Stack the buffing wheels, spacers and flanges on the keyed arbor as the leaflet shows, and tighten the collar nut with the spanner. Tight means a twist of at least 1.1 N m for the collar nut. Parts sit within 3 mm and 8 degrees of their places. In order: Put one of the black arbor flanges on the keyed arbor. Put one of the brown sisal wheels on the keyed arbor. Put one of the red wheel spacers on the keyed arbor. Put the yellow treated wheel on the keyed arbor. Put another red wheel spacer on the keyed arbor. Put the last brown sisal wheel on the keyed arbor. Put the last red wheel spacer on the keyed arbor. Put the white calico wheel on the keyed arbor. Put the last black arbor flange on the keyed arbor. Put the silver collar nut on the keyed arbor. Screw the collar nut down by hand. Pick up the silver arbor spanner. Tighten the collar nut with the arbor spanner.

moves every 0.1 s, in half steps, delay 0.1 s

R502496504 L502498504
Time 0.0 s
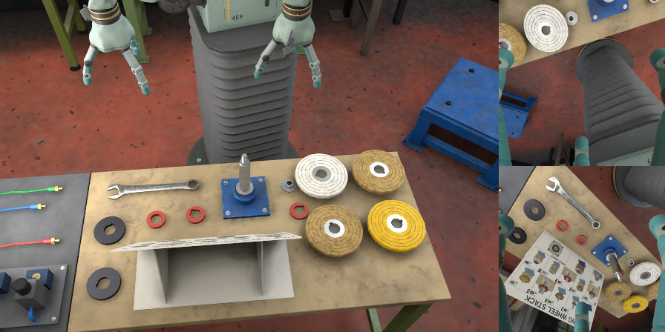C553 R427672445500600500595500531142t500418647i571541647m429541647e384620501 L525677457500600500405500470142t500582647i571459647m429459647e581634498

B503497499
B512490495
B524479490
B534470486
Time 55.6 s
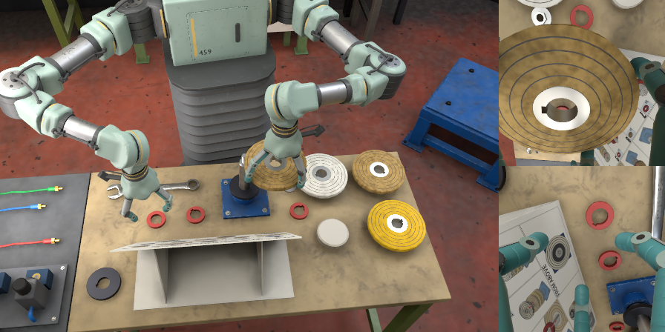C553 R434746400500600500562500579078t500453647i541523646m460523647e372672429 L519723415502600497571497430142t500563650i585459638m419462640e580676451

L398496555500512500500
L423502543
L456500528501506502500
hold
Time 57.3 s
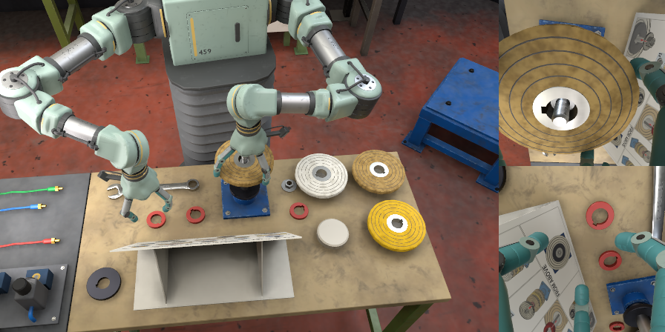C553 R434746400500600500562500579078t500453647i541523646m460523647e372672429 L501736424502600497567497426142t500562650i585459638m419462640e567687444

L502530504
hold
hold
Li457511512
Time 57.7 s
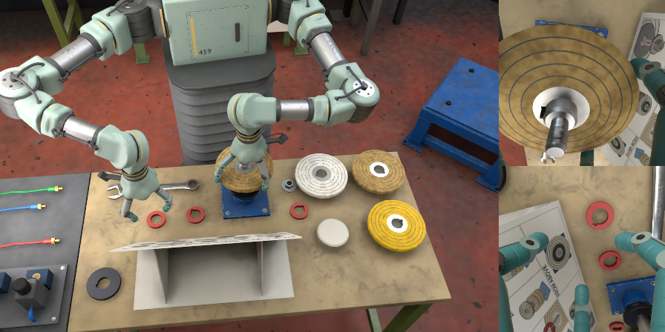C553 R434746400500600500562500579078t500453647i541523646m460523647e372672429 L501742424502600497567497426142t500562650i585459638m419462640e567691445

hold
Lt500507501
Lt500515497i474507510m526506508
Lt500524491
Lt500526488m526505508
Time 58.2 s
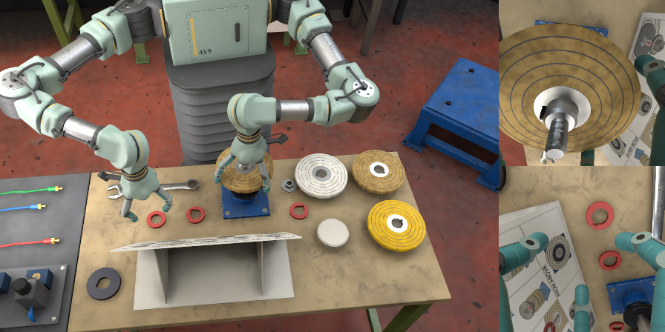C553 R434746400501600500562500579078t500453647i541523646m460523647e372672429 L501742424502600497567497426142t500576647i586460638m418463640e567691445

Li474505510
Lt500510495
Lt500507496i481504508m519503507
Lt500506496
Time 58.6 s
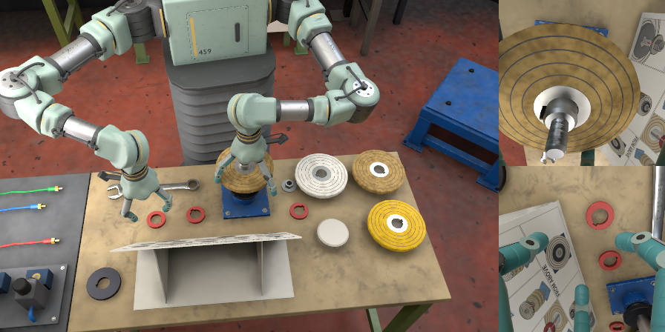C553 R434746400500600500562500579078t500453647i541523646m460523647e372672429 L501742424502600497567497426142t500595638i586460638m418463640e567691445

hold
hold
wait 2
L501500502505500506500
L503504501512500512500
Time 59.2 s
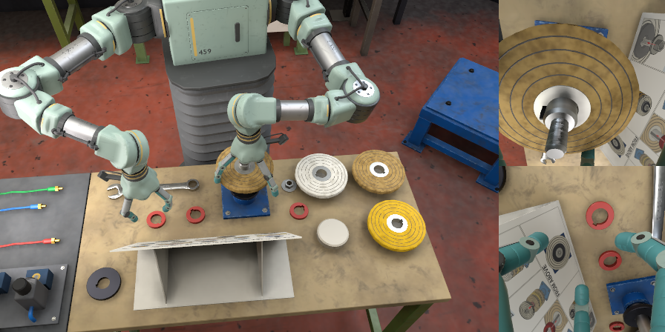C553 R434746400500600500562500579078t500453647i541523646m460523647e372672429 L501742424502600497567497426142t500600635i586460638m418463640e567691445

L503512501520500519500
L504518500527500525500
L503526501531500527500
L503532501532500529500
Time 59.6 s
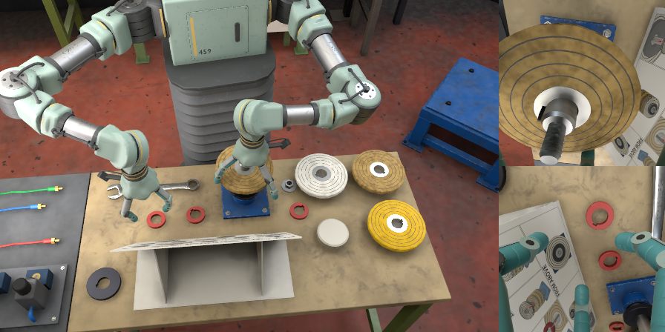C553 R434746400501600500562500579078t500453647i541523646m460523647e372672429 L501744425494600506566508426142t500600635i586460638m418463640e569695447

L503538501532500529500
L503544501531500527500
L503550501524500522500
L503554501
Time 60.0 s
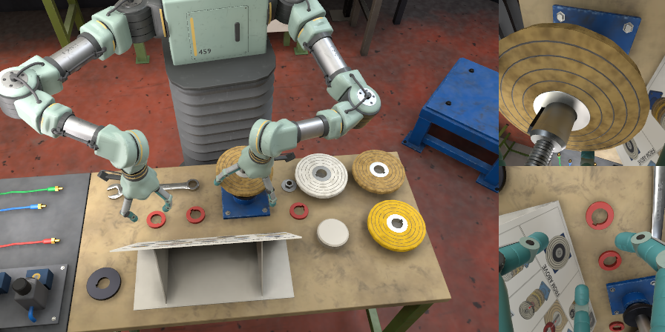C553 R434746400501600500562500579078t500453647i541523646m460523647e372672429 L500749425479595523563531429142t500600634i586459637m418463640e571703450

L503556501
L503554501
L503552501e492536511
L504548500
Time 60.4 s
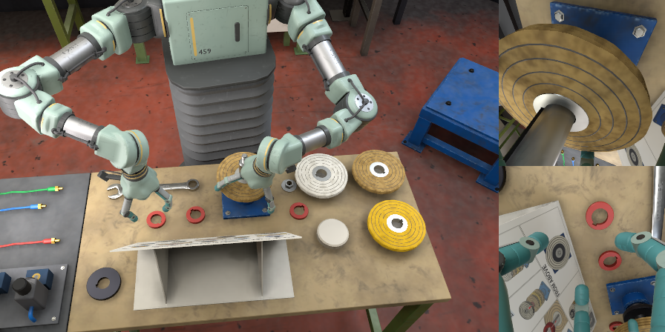C553 R434746400501600500562500579078t500453647i541523646m460523647e372672429 L500758425474592529561539431142t500600634i586459637m418462640e571709452

L504540500
L504528500
L503522501
hold
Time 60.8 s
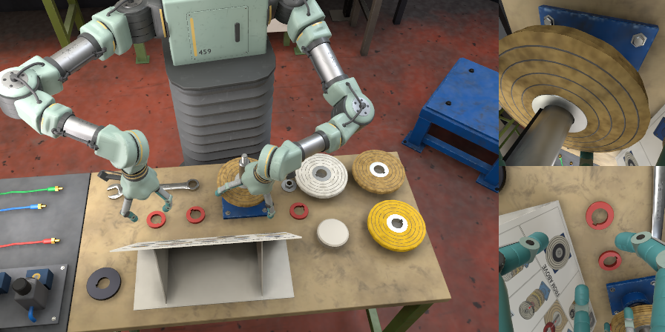C553 R434746400501600500562500579078t500453647i541523646m460523647e372672429 L500764425473592529561540432142t500600634i586457637m418461639e570713454

hold
hold
hold
Li506496496m492495494
Li508495494m489493493
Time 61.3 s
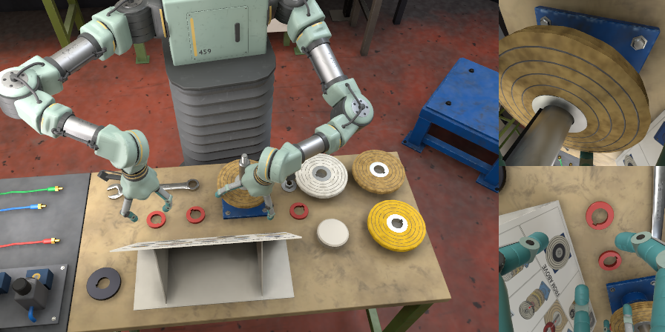C553 R434746400501600500562500579078t500453647i541523646m460523647e372672429 L500765425473592530561540432142t500600634i586457637m418461639e570714454

Li508495495
L500500504t500504498i506495496m494494496
Lt500507495i503494496m496493496
Lt500508494i502494496m497493496
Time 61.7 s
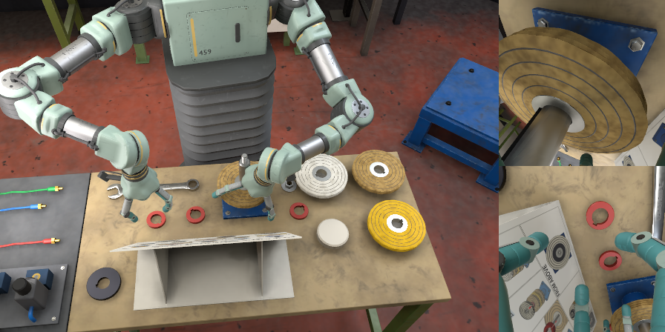C553 R434746399500600500562500579078t500453647i541523646m460523647e372672429 L501766425473592529561539431142t500601634i595451631m408454633e570714454

L500498504t500507495i502495497m497493496
Lt500505496m497495496
Li503497497
hold
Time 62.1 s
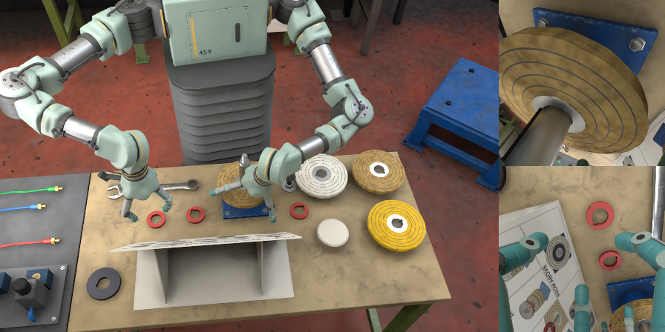C553 R434746400500600500562500579078t500453647i541523646m460523647e372672429 L500766425473592529561540431142t500611627i597445627m404445628e570714454

hold
R518508509 L504476500
R535520519 L510450493
R566540533 L518408482
R591554543 L526376475
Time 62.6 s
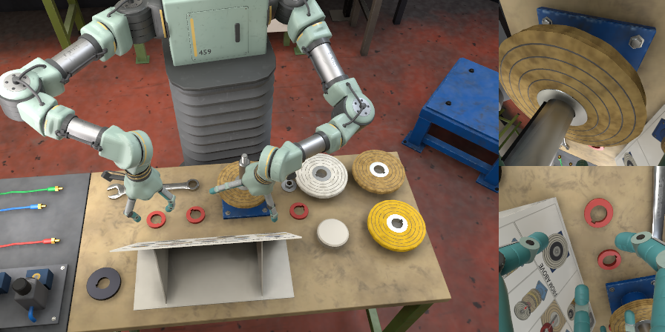C553 R437747401500600500562500579078t500453647i541523646m460523647e373672429 L501762424474592529561539431142t500611626i598444626m404445628e570713453

R607566549 L530354470
R611568551 L536350469
R592556545 L562372468496500497500
R569540533500500500500 L592406470492502493500
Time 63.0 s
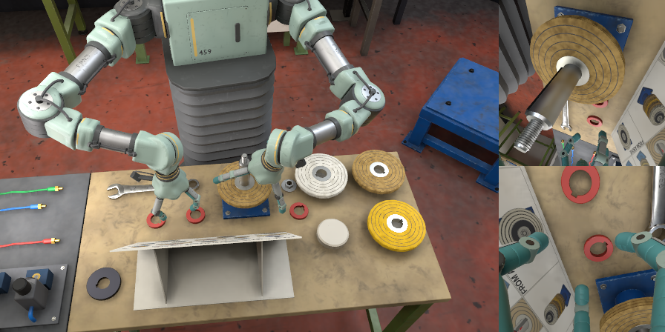C553 R453758408500600500562500579078t500453647i541524646m460523647e384679422 L506741419474592528561539431142t500611626i598444626m404445628e573699450

R541522520 L622454473489502490500
L639494476486502489500
L651520477486502489500e569488547
L655534477486502489500e566496550
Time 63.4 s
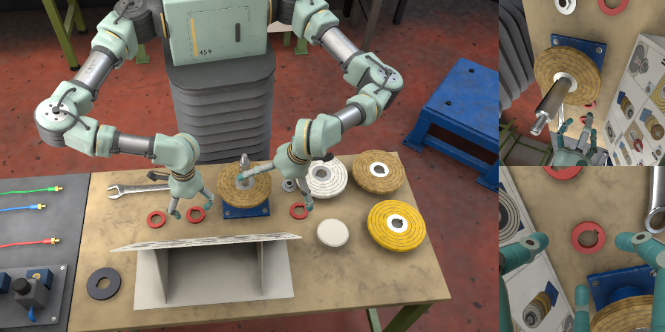C553 R459762411500600500562500579078t500453647i541524646m460523647e392684419 L524734415478595523562532429142t500611626i598444626m404445628e581688453

L655536477486504489500
R499498503 L656538479485504487500
L654538480485502487500
L654536480485502487500
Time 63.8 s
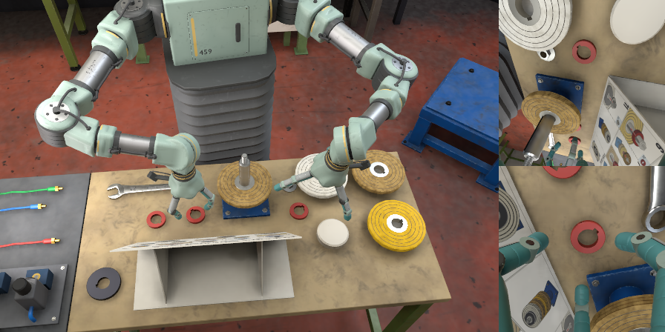C553 R460762411500600500562500579078t500453647i541524646m460523647e392684419 L549740410484597516563523425142t500611626i598444626m404445628e592687461

L654536480487502486500
L654536480487502486500
L655536477487502486500
L653536478485502487500
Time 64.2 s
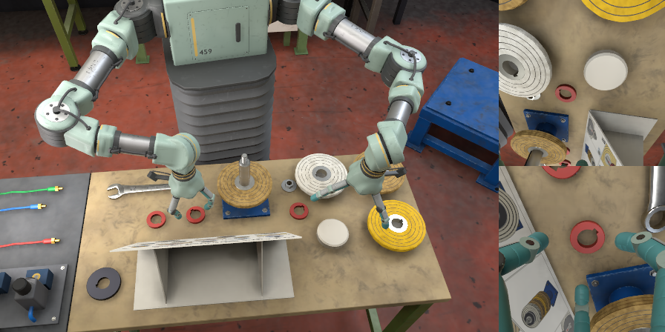C553 R460762411500600500562500579078t500453647i541524646m460523647e392684419 L573746407491599509563513423142t500611626i598444626m404445628e599686468

L652536479485502487500
L644534480485502487500
L619528485489502490500
L588520489491502491500
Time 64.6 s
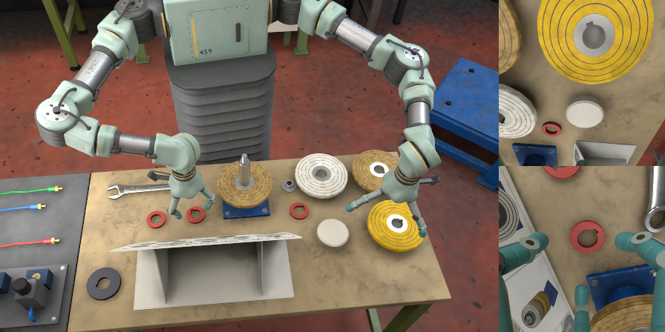C553 R460762411500600500562500579078t500453647i541524646m460523647e392684419 L597752403497600502563504422142t500611626i598444626m404445628e602687472

L550510494
hold
hold
hold
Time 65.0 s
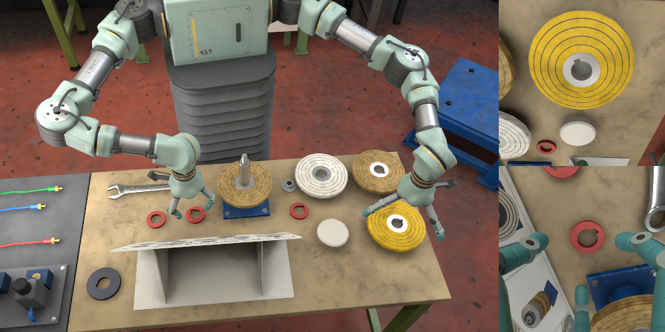C553 R460762411500600500562500579078t500453647i541524646m460523647e392684419 L606755401500600499562500422142t500611626i598444626m404445628e602688473

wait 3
R496498502 L496496502
hold
hold
R498498501
hold
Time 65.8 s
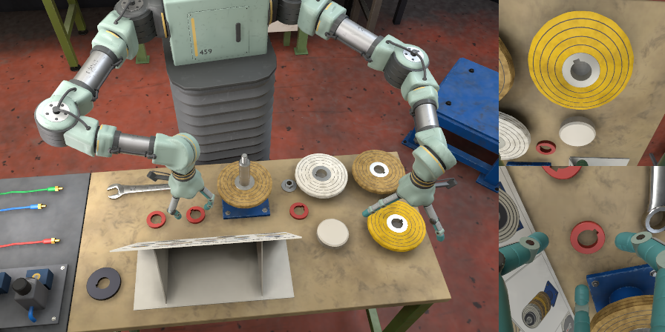C553 R459762411500600500562500579078t500453647i541524646m460523647e392684419 L606755401500600499562499422142t500611626i598444626m404445628e602688472

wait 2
R499532503
R499564503500502500500
R497586504
R497586504
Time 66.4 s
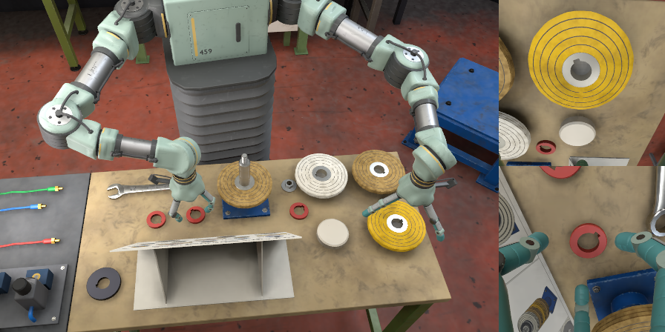C553 R460767411500600500562500578078t500453647i541524646m460523647e392686419 L606754401500600499562499422142t500611626i598444626m404445628e602688472

R499568503
R499548503
R499526503 L497496504
hold
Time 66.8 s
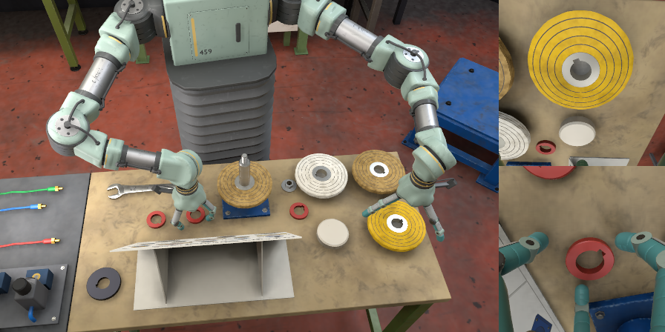C553 R460778411500600500562500578078t500453647i541524646m460523647e394694420 L606755401500600499562499422142t500611626i598444626m404445628e602688472

hold
hold
hold
Rt500508500i493496500m507496500
Rt500512500i490494500m510494500
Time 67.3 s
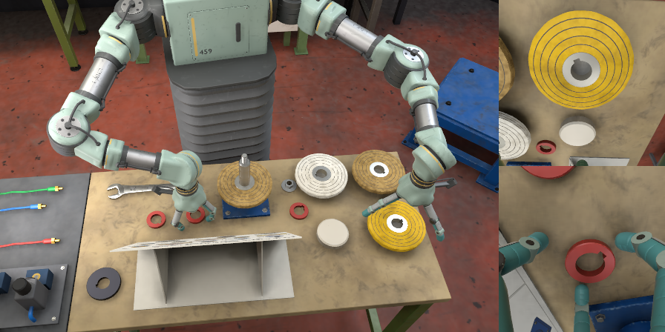C553 R460779411501600500562500578078t500453647i541524646m460523647e394695420 L606754401500600499562499422142t500611626i598444626m404445628e602688472

Rt500512500i490494500m510494500
Rt500512500i490494500m510494500
Rt500512500
Rt500503499i495498499m505497499
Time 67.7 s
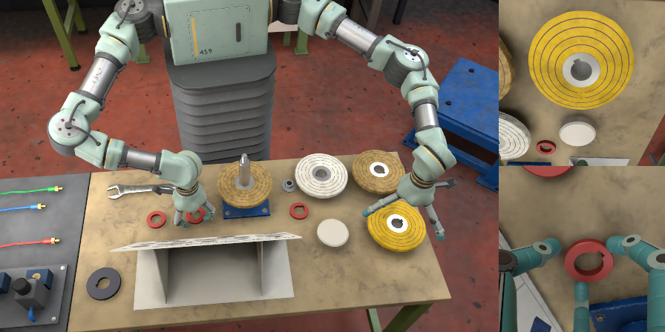C553 R460779411501600500562500578053t500471647i532518647m467518647e394695420 L606755401500600499562499422142t500611626i598444626m404445628e602688472

Rt500507496i485492495m516492495
Rt500513493i475487489m526486489
Rt500516492i472486487m529485487
Rt500514494m528486488
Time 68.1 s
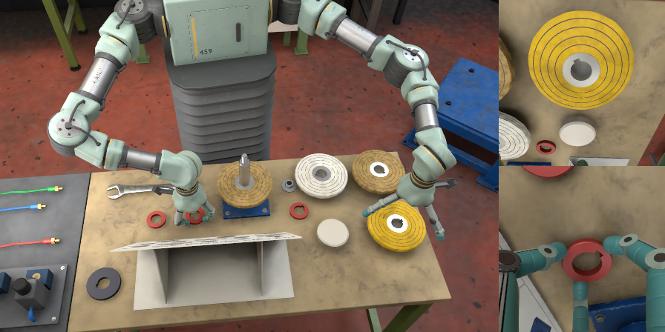C553 R460779411501600500562500578049t500474644i531515646m468516646e394695420 L606755401500600499562499422142t500611626i598444626m404445628e602688472

Ri473488488
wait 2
R496476502m528487488e502478495 Lt500489508i489506508m509505506
R502448504501502502500 Lt500486511i486508511m512507509
R516402510500512500500 Lm511506509
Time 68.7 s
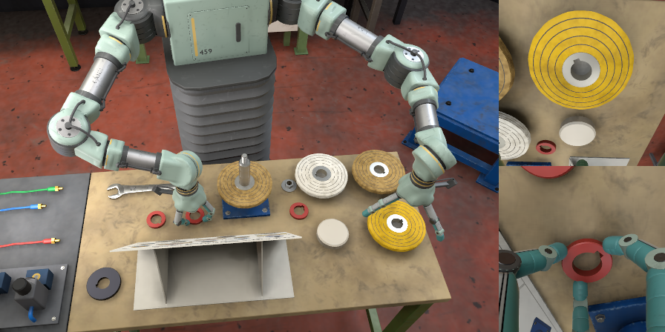C553 R460779411500600500562500578048t500474644i531515646m468516646e394695420 L606755401500600499562499422142t500609628i596445628m406446630e602688472

R534368519500522500500 Lt500486510i490505507m510506508
R553348528500534500500 Lt500486509i492505506m511506508
R565340533500538500500 Lt500486508i488507508m512507508
R571340537500542500500i472489488 Li490506508m506503504
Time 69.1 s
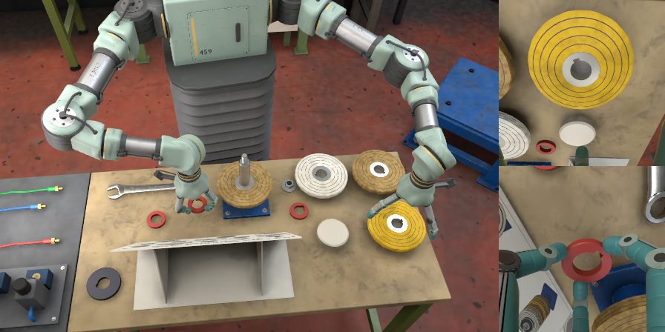C553 R464762413500600500569500572048t500474644i531515646m468516646e396685418 L606754401500600499562499422142t500591642i581453639m420454641e602688473

R574342538502542499500 Lt500499500i496502503m505503503
R574344540502542499500 Lt500501500i496502503m503502502
R580352542502542499500 Lt500501500
R591378547501542497500 Lt500498501
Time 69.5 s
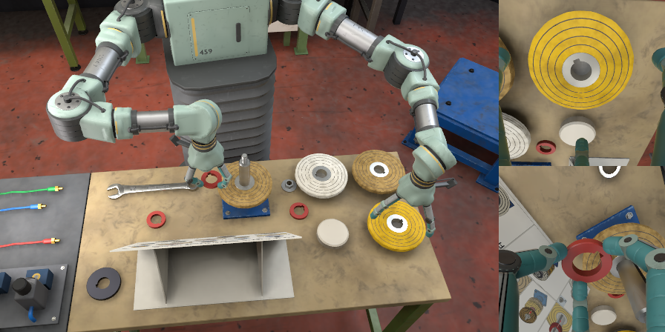C553 R475738418501600500584499554048t500474644i531515646m468516646e405673415 L606755401500600499562499422142t500584645i573458645m427458646e602688473

R603412553501540497500m529488488 Lt500495501i491505503m508504503
R592456549502532499500 Lt500498501i499500500m501500500
R574490538500524500500
R542506524500514500500 Lm496498499
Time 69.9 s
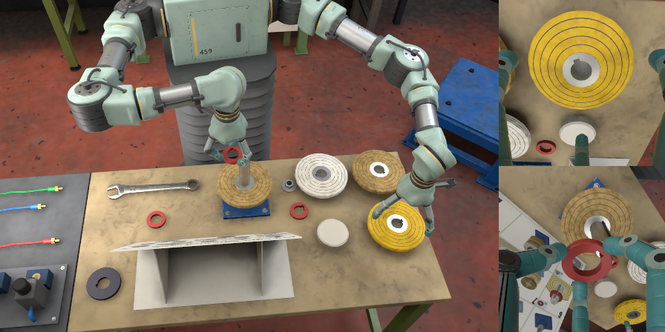C553 R490722426502600500594499535048t500474644i531515646m468516646e420665414 L606755401500600499562499422142t500581647i567461648m433461648e602688473

R519506513 Li502499499
hold
hold
hold
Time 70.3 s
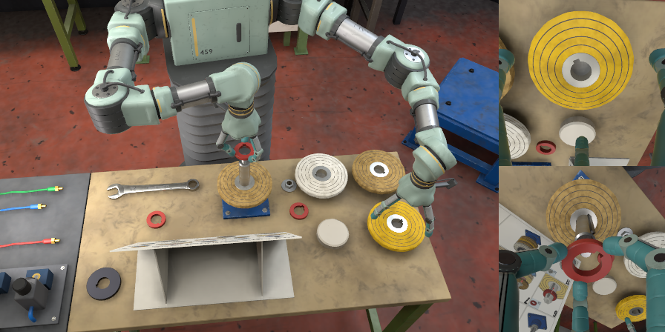C553 R496722428501600500596499529048t500474644i531515646m468516646e427666414 L606755401500600499562499422142t500582647i571459647m428459647e602688472

Ri472489489m529489488
R498510501t500519491i465485482m537485482
R496532502499498498500t500521490i463484481m538484480
R496550502i463484480
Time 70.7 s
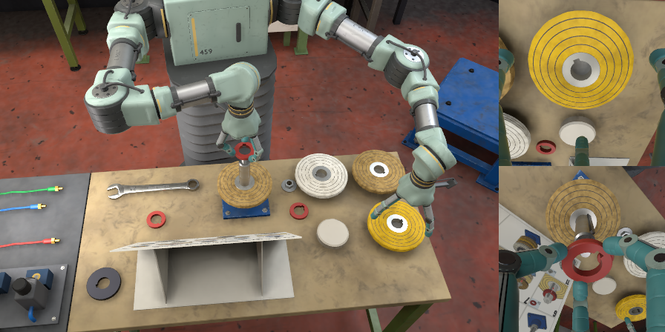C553 R496723428501600500596499529048t500475644i531515646m468516646e427667414 L606755401500600499562499422142t500582647i571459646m428459647e602688473

R496560502
R498558501m538483480
R498550501
R499546503
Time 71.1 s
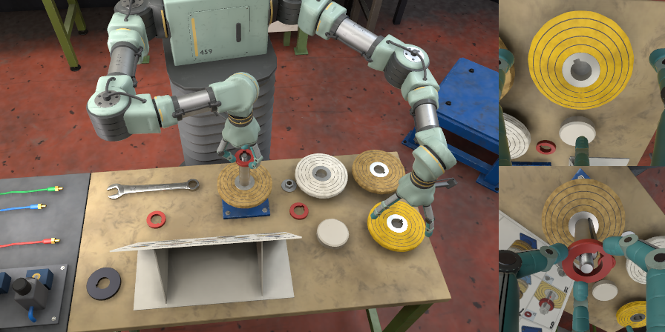C553 R496732428502600500595498530047t500475644i531515646m468516646e427674413 L606755401500600499562499422142t500582647i571459646m428459647e602688473

R497546504e502528499
R499542503
R499526503
hold
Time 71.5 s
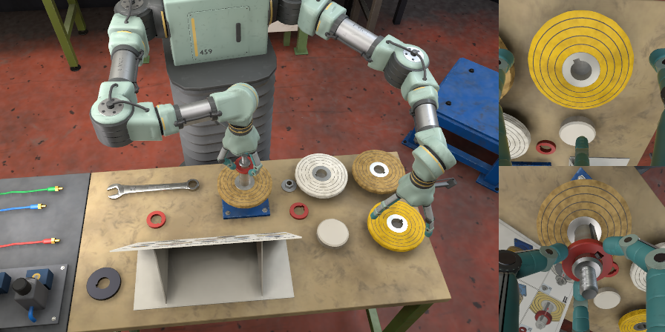C553 R496739428502600500595498530047t500475644i531515646m468516646e427677413 L606755401500600499562499422142t500582647i571459646m428459647e602688473

R499502503
hold
Rt500519491i462485480m539484479
Rt500500499
Rt500474503i475490490m525490490
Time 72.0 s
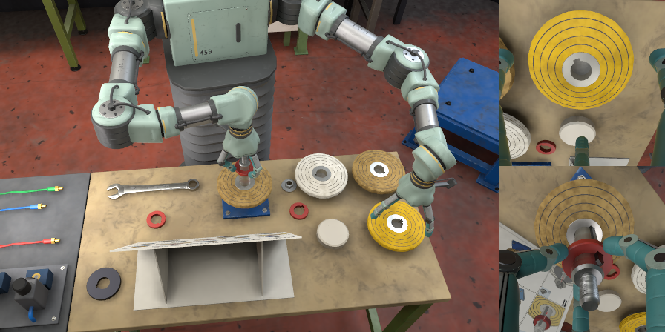C553 R496741428502600500595498530047t500475644i531515646m468516646e427678413 L606754401500600499562499422142t500582647i571459646m428459647e602688473

hold
Rt500474501i475494491m525494491
Rt500473497m526496491
Rt500473496
